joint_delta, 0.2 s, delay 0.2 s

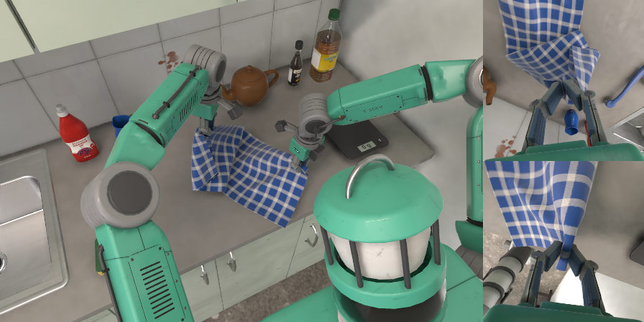R joints 136 22 48 109 125 61 -133, 464 -147 117, 6 -1 -100, 27 -96 2, 7. L joints 123 5 63 61 -55 -85 -85, 607 65 221, 10 1 -100, -74 67 -6, 5. Torso joints 297. Base. Camera 12 226 884, 55 -24 -80, -40 -92 0

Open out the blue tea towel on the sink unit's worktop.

R543612521484467591269499 L551548514569482501431495 B500500500
